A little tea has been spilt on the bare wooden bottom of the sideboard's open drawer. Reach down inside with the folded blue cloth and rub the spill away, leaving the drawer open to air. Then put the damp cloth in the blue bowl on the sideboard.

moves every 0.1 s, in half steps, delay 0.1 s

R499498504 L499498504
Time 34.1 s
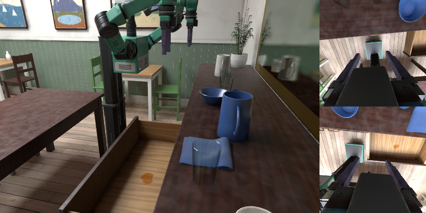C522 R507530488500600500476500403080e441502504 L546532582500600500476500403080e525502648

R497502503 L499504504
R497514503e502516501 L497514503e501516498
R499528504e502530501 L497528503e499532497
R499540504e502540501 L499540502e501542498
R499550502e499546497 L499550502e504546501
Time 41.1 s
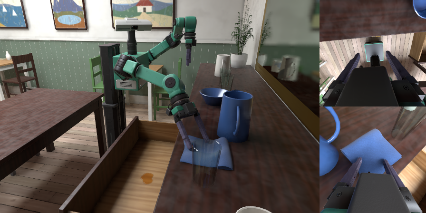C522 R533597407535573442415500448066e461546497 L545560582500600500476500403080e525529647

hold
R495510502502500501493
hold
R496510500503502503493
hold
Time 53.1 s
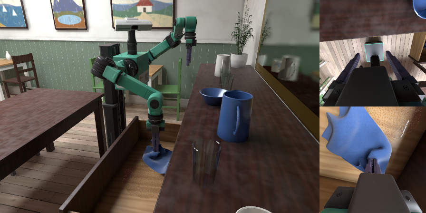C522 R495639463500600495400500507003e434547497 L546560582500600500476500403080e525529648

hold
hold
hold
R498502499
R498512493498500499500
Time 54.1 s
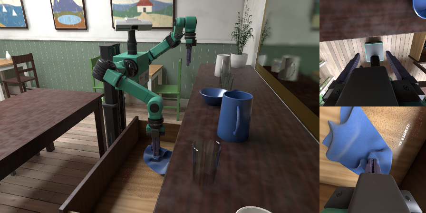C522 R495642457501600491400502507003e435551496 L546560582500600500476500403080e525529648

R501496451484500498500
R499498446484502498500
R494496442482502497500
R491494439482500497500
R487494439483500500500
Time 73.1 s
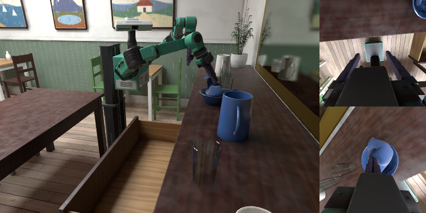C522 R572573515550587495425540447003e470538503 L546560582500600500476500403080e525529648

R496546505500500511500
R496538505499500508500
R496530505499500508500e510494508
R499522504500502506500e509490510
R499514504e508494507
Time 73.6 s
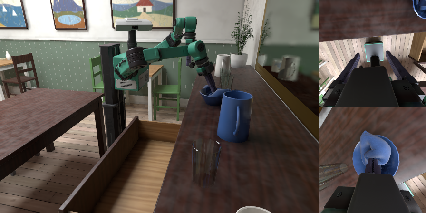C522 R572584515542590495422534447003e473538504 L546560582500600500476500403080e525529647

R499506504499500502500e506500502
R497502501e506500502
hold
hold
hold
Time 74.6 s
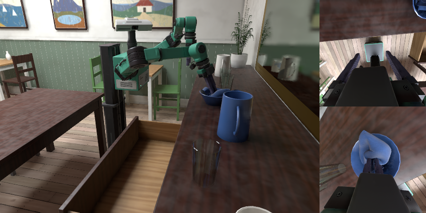C522 R572585515542591495422533447028e473537504 L546560582500600500476500403080e525529647

hold
hold
R497488503498500499505
R492470503
R487450506500500500509
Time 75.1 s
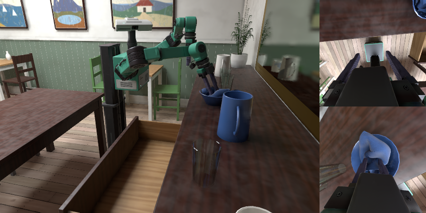C522 R571582515542591494422533447033e473536504 L546560582500600500476500403080e525529647

R481436506
R476422508501500498519
R472410511500500496500
R472410513498500495519
R474418514498500493500e489484507
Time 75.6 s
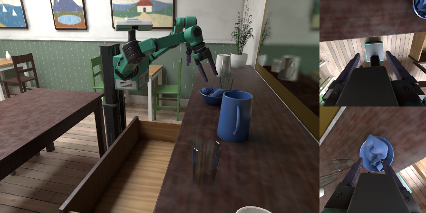C522 R565561517545589494423535447080e468530506 L545560582500600500476500403080e525529648

R476430512500500494500
R479442509500500496500
R482454508500500496500
R486466508500500496500
R490478505
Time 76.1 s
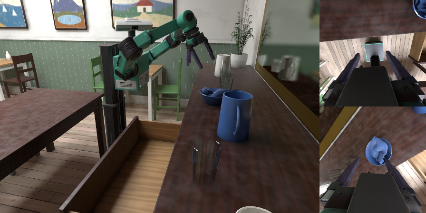C522 R560546519550587494425540447080e465527507 L546560582500600500476500403080e525529647

R494490504
hold
hold
hold
hold
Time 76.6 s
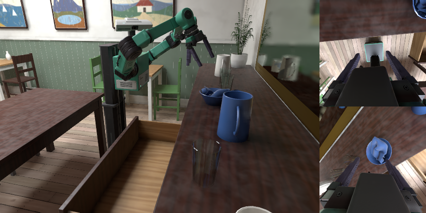C522 R559545519550587494425540447080e465527507 L546560582500600500476500403080e525529647

hold
hold
hold
hold
hold
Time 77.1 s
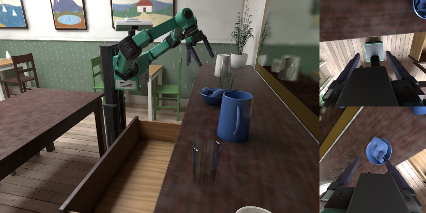C522 R559545519550587494425540447080e465527507 L546560582500600500476500403080e525529647

hold
hold
hold
hold
hold
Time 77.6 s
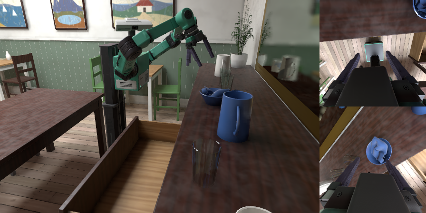C522 R559545519550587494425540447080e465527507 L546560582500600500476500403080e525529647

hold
hold
hold
hold
hold
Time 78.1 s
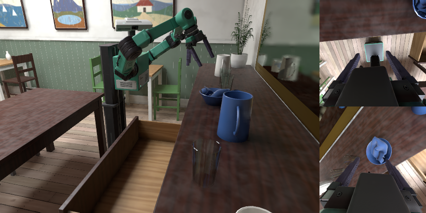C522 R559545519550587494425540447080e465527507 L546560582500600500476500403080e525529647

done
